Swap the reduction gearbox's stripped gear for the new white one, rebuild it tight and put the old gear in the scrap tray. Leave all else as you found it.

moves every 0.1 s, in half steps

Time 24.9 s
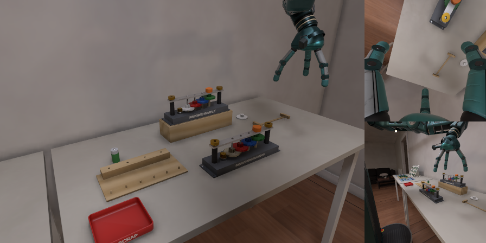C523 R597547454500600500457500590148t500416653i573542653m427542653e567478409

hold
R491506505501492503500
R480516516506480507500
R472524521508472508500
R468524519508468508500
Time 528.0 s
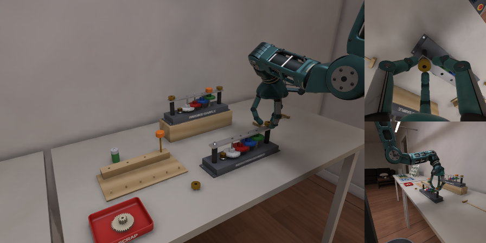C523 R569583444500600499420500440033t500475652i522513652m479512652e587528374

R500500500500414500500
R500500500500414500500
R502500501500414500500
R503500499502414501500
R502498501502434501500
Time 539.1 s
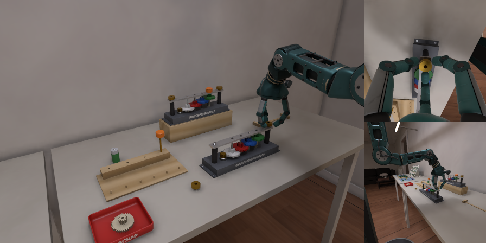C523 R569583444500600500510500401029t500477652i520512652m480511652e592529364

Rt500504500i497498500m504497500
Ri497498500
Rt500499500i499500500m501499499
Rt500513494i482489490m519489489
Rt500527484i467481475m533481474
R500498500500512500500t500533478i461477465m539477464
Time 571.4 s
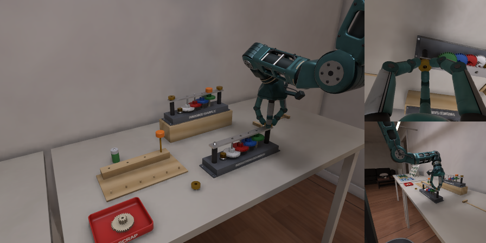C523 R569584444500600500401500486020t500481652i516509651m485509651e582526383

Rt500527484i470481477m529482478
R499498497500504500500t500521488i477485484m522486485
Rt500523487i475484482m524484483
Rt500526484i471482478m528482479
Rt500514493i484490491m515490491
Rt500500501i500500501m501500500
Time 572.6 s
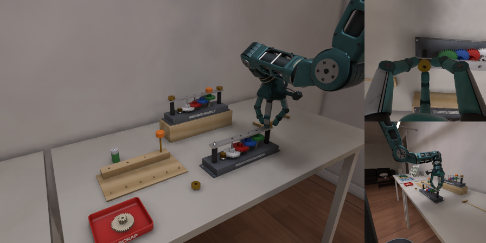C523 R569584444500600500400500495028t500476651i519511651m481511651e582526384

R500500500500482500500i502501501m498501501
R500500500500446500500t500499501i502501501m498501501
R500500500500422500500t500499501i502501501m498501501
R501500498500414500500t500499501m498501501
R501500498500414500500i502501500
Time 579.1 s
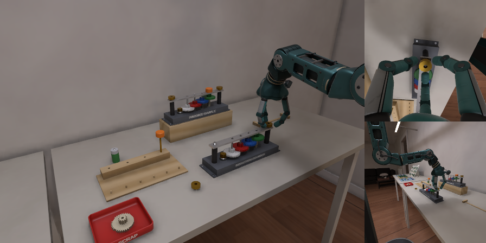C523 R570584444500600500510500401034t500475653i522513652m478513652e592529364

Rt500506500i496498500m504497500
hold
Rt500506500i496497500m505497500
Rt500502499i499499499m501499499
Rt500512495i486492493m514492493
Rt500520489i476486485m524486485
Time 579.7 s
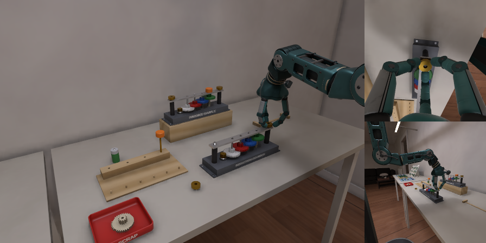C523 R570584444500600500510500401023t500481652i518510652m483510652e592529364

R500500500500512500500t500524487i472484481m528484481
R498500499500534500500t500523487
R498498499500548500500
R498498499500554500500t500524486i472484481m527484480
R500500500500554500500
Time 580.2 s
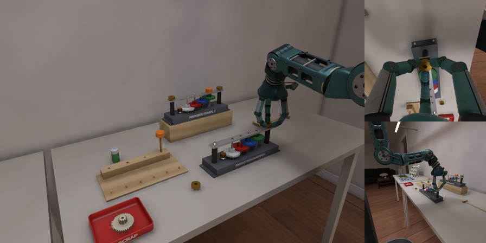C523 R570584444500600500479500402020t500482652i516509651m484509651e591529366

R498500499500554500500
R498498499500554500500
R498500499500554500500
R498500499500554500500
R498500499498554499500
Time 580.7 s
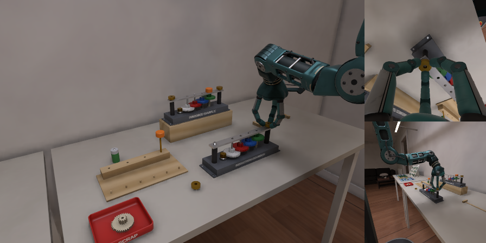C523 R569584444500600501434501425020t500481652i516509651m485509651e588528372

R498500499498554499500i472483480m527484480
R498498499500554500500i473483480m527484480
R498498499499554502500t500525485i473483480m527483480
R498500499499554502500
R498500499500552500500
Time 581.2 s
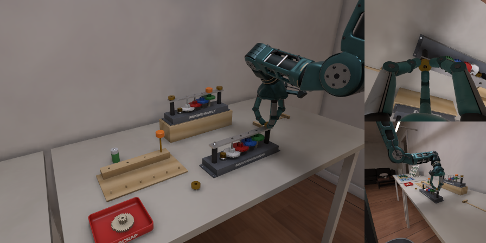C523 R569584444500600500408500462020t500481652i516509651m485509651e584527379

R498500499498552499500t500527484i472482479m528482479
R498500499497542501500t500528483i470482477m529482477
Ri470482477m530481477
R498498499500504500500t500525485i473483480m527483480
Rt500528483i470481477m530481477
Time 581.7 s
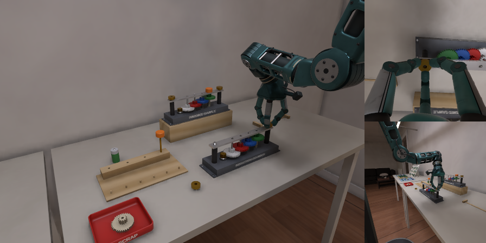C523 R569584444500600500400500495020t500481652i516509651m485509651e582526384

Ri470481477m530481477
Rt500515493i484490491m516490491
Rt500500499i500500501m501500500
Rt500499500i501500500m499500500
Rt500499500i501501500m499501500
Rt500499499i501501499m499501499
Rt500498499i502501499m498501499
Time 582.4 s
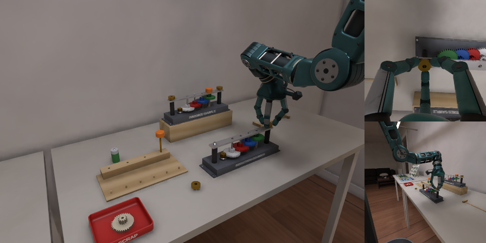C523 R569584444500600500400500495026t500477652i518511651m482510651e582526384

Rt500498500i502501500m498501500
Rt500498500m498501500
R500500500500482500500m498501501
R500500500500446500500i502501501m498501501
R501500498500422500500t500499501i502501501m498501501
R503500499500414500500i502501501m498501501
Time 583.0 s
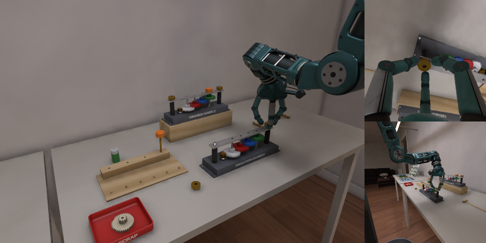C523 R569584444500600500405500469031t500475652i520512652m480512652e584527379

R503500499500414500500
R503500499500414500500i501501500
R503500499502414501500
R500500500502414501500
R500500500500414500500
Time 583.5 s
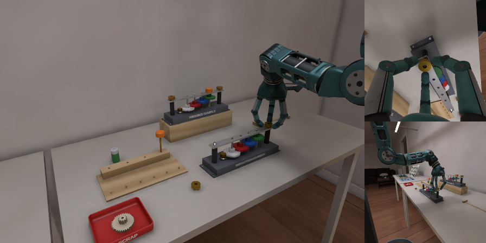C523 R569584444500600500464500407034t500474653i522513652m478512653e590529368

R503500499500414500500
R502500501502434501500
R501500503502468501500
hold
hold
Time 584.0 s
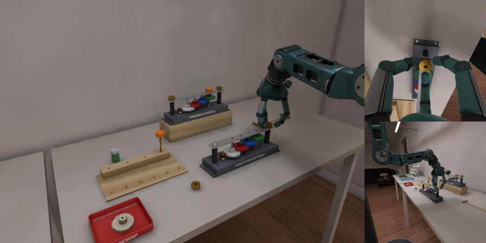C523 R569584444500600500510500401034t500475653i522513652m478512653e592529364

R501500498t500506500i496498500m505497500
hold
Rt500506500i496498500m505497500
Ri496498500
Rt500511495i487492494m514492493
Rt500521488i475486484m526485483
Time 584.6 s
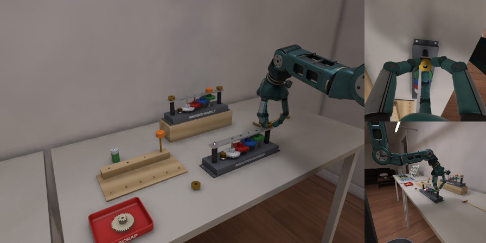C523 R570584444500600500510500400023t500481653i518510653m483510653e592529364

R500500500500512500500t500522487i474485482m527485481
R500500500500532500500t500519490i478487486m523487485
R500498500500548500500
R498498499500554500500t500521488i476486484m525485483
R498498499500554500500t500522488m525485482
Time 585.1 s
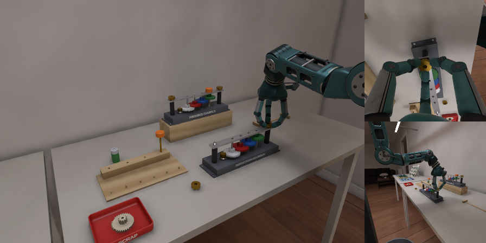C523 R569584444500600500479500402020t500481652i516509651m485509652e591529366

R498498499500554500500
R498498499500554500500i475485483m526485482
R498498499500554500500t500523487
R498498499500554500500
R498500499500554500500
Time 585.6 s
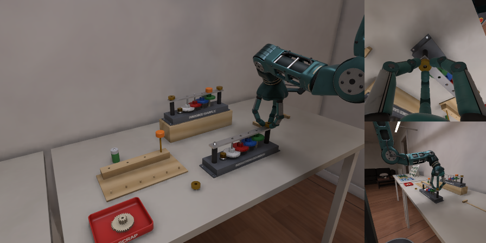C523 R569584444500600501430501428020t500481652i516509651m485509652e588528372

R498500499498554499500
R498498499498554499500
R498498499500552500500
R498500499499552502500i475485482m526484481
R498500499499554502500
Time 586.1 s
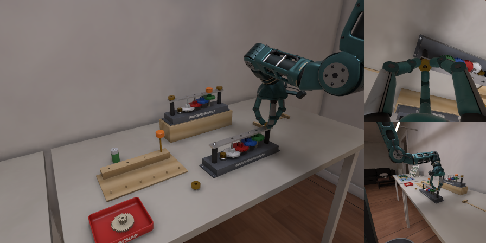C523 R569584444500600501404500471020t500481652i516509651m485509651e584527379

R498498499498554499500
R498498499498542499500t500525486i474484482m527483480
Ri474484482m527483480
R498498499499504502500i474484482m527483480
Ri474484482m527483480
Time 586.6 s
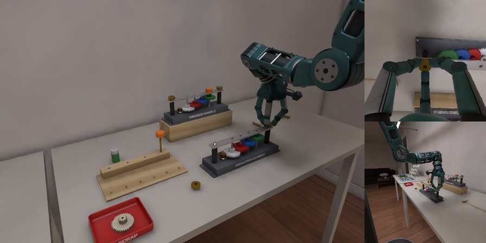C523 R569584444500600500400500495020t500481652i516509651m485509651e582525384

Rt500524486i475484482m526483480
Rt500513494i486491493m514491492
Rt500500501i499500500m501500500
Rt500499500i501500500m499500500
Rt500499500i501501500m499501500
Rt500499499i501501499m499501499
Rt500498499i502501499m498501499
Rt500497499i503502500m497502500
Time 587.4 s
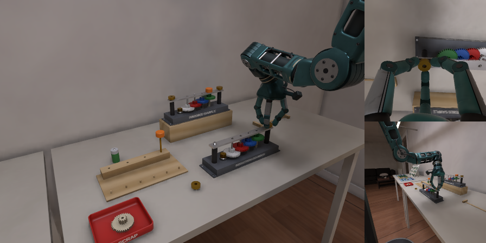C523 R569584444500600500400500495026t500477653i518511651m482510651e582525384

Ri501501500m498501500
Ri501501501m497501501
Ri501501501
R501500498500480500500i502501501m498501501
R501500498500446500500m498501500
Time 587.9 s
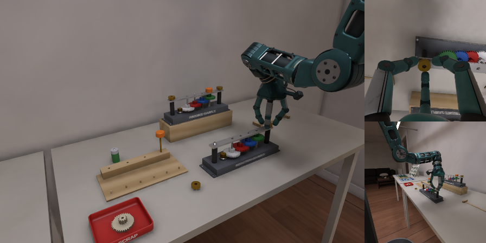C523 R569584444500600500401500483033t500475652i521512652m479512652e582526383

R500500500500422500500
R501500498500416500500
R503500499502414501500
R503500499502414501500
R502500501502414501500
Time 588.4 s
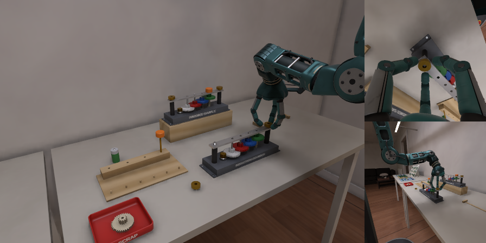C523 R569584444500600500443500418034t500475652i522513652m478513652e588528372

R500500500500414500500
R501500498500414500500
R503500499502414501500
R502500501502434501500
R501500503502468501500
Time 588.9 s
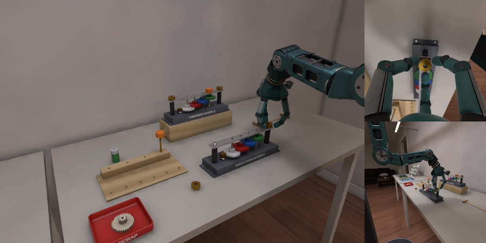C523 R569584444500600500509500400034t500475652i522513652m478513652e592529364

hold
hold
R501500498t500504500i496498500m504498500
hold
Ri496498500
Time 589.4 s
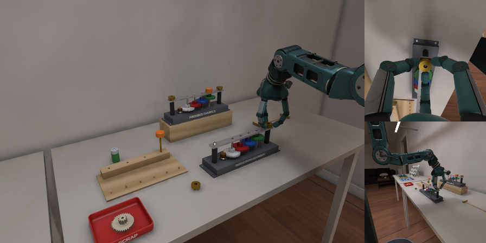C523 R569584444500600500510500401029t500478652i519511652m480512652e592529364

R500500500t500504500i496498500m504498500
Rt500499500i499499500m501500500
Rt500512494i483490490m516491491
Rt500521489i472484481m526485482
Rt500527484i466480473m532482475
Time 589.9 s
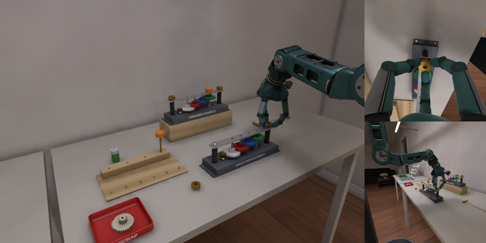C523 R570584444500600500510500400020t500481651i516509651m485509651e592529364

R499498502500512500500t500527484m532482475
R499498502500532500500t500531480i463479468m535480470
R499498502500548500500t500530481i464479469m534480471
R499498502500554500500t500527484i468481475m530482477
R499498502500554500500
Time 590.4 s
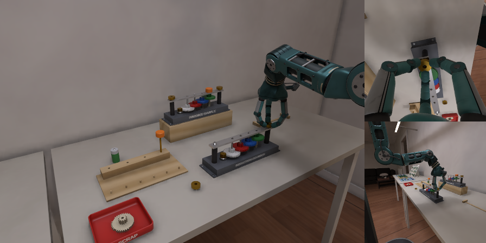C523 R569584444500600500474500403020t500481651i516509651m485509650e591529366

R499498502500554500500t500530481i465479470m534480472
R499498502500554500500t500533477i461477464m537478466
R499498502500554500500t500536474i459476459m540477461
R500498500498554499500i459476459
R500498500498554499500i459476459
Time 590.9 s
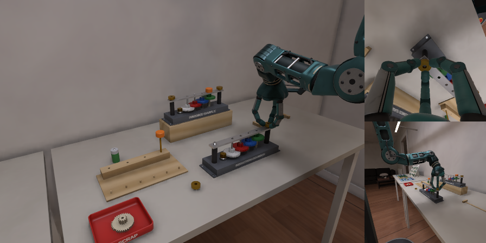C523 R569584444500600500430500428019t500481651i515509651m485508650e588528372

R500498500500554500500i459476459
R500498500500554500500t500533478i462477465m537478467
R500498500498554499500i462477465m536478467
R500498500498554499500t500528483i467480473m531481475
R500498500500554500500t500527484i469481475m529482477
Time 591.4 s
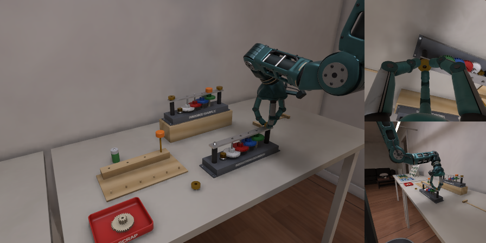C523 R569584444500600500404500471019t500481651i515509651m485508650e584527380

R500498500500554500500i469481475m529482477
R500498500500542500500i469481475m529482477
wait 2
Ri469481475m529482477
Ri469481475m529482477
Rt500514493i483489490m516490491
Rt500501500i499500500m501500500
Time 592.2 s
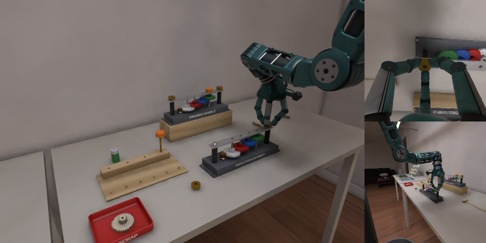C523 R569584444500600500400500494020t500480651i515509651m485509650e582526384

Rt500499500i501500500m499500500
Rt500499500i501500500m499501500
Rt500499499i501500499m499501499
Rt500499499
Ri501500499
Rt500499500
R501500498500482500500
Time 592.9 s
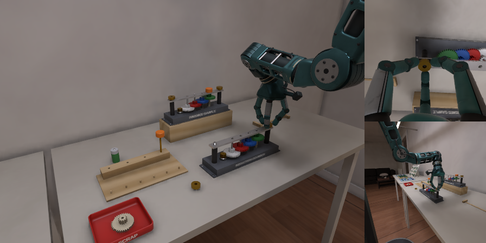C523 R569584444500600500400500494026t500477651i518511651m482510650e582526384

R501500498500448500500t500501500
R501500498500422500500
R501498498500414500500
R500498500500414500500
R500500500500414500500
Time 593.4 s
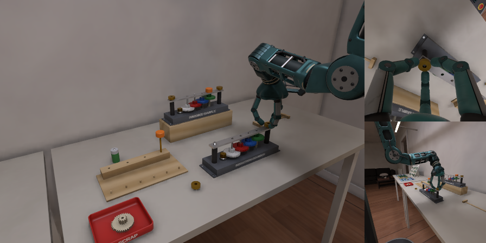C523 R569584444500600500425500434026t500477651i518511651m482510650e587528374

R503502499500414500500t500501500
R503500499502414501500
R500500500501414503500
R500500500500414500500
R502500501502434501500
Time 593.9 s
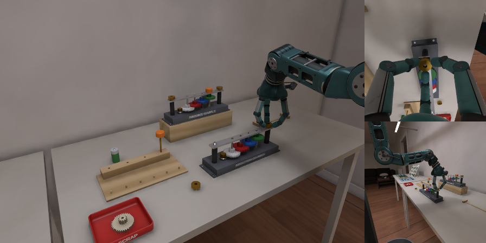C523 R569584444500600499496499400026t500478651i519511651m482510650e592529365

R502500501502468501500
hold
R500500500
Rt500502501i503502501m501500502
hold
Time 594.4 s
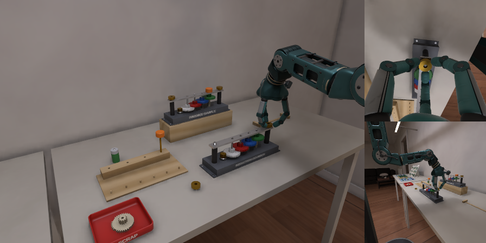C523 R569584444500600500510500401027t500479652i520512651m482510652e592529364

Rt500502501
Rt500506498i492495497m508495496
Rt500522488i471483482m528484480
Rt500534476i459476465m540477462
R500500500500512500500t500532478i463479469m537478466
R500498500500532500500t500527483i469482477m532481475
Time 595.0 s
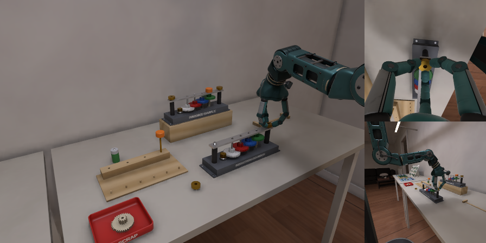C523 R569584444500600500507500400019t500482651i516509650m485508650e592529364

R500498500500546500500i470482477
R500498500500552500500t500528483
R500498500500554500500t500528482m532481474
R500498500500554500500
R500498500500552500500
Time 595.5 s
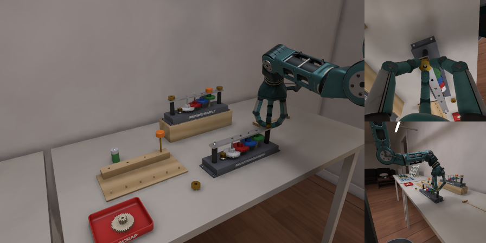C523 R569584444500600500461500408020t500481651i516509650m485508650e590529368

R500500500498552499500
R501498498498540499500t500530480i467480473m534479471
R501498498500520500500t500534477i463478468m537477465
R501498498500506500500t500537472i460476461m541475458
R501498498t500538470i459476459m542475456
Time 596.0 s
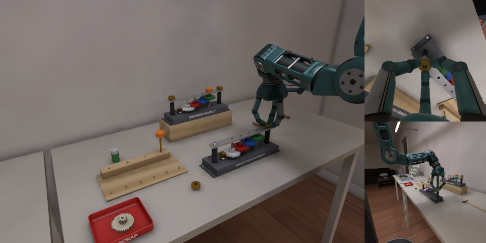C523 R569584444500600500437500423019t500481651i516509650m486508650e588528371

Rm541475456
R501498498500508500500t500538471i460476460m541475457
R501498498500524500500i460476460m541475457
R501498498500534500500t500538470i460476459m541474456
R500498500500536500500i460476459m541474456
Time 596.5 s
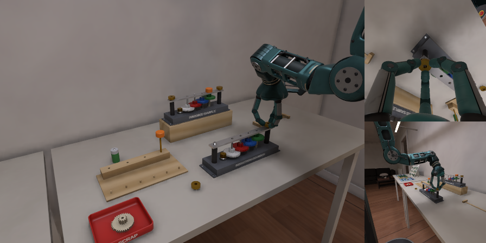C523 R569584444500600500426500433019t500481651i516509650m486508650e587528373

R501498498500538500500i460476459m541474456
R501498498500538500500i460475459m541474456
R501498498500538500500t500539470i460475459m541474456
R501498498500538500500i460475460m541474456
R501498498500538500500i460475460m541473456
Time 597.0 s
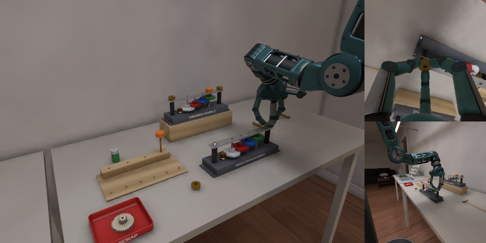C523 R569584444500600501406501465019t500481651i515509649m486508650e584527379

R501498498500538500500i460475459m540473456
R499498497497538501500i460475459m540473456
R499498497497538501500i460475460m540473456
R501498498500530500500i461475460m540473456
R502502496500516500500i462476462m538474459
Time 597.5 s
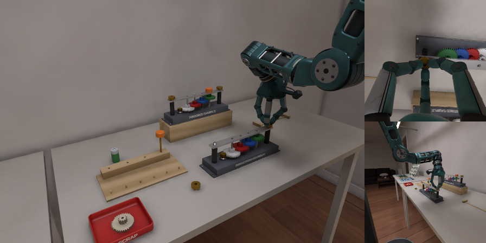C523 R569583445500600501400500493013t500486648i514508649m489507649e582525384

R502508494498506499500t500533475i460477459m539477457
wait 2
R502506494
hold
R502504494t500524484i468482473m531482472
Rt500505498i488493494m510494494
Rt500490504i506503503m491505503
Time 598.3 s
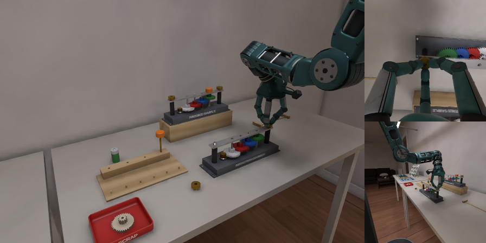C523 R569583445500600500400500494013t500486648i514508649m489507649e581525385

Rt500488504i509505503m488507503
Rt500486505i511506504m486508504
Rt500485505m492505502
Rt500493502i502501501m498501501
R499500502500494500500t500501500m501499500
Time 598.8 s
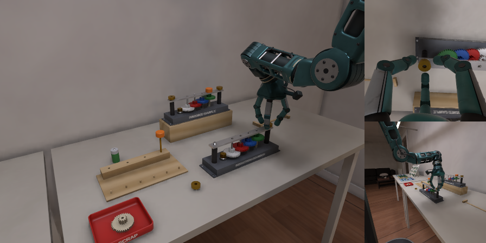C523 R569584444501600500400501495040t500471654i524514653m476514653e582526384

R498500499500470500500t500504499
R498500499502446501500
R501502498502434501500
R503502499500434500500
R502502501500444500500
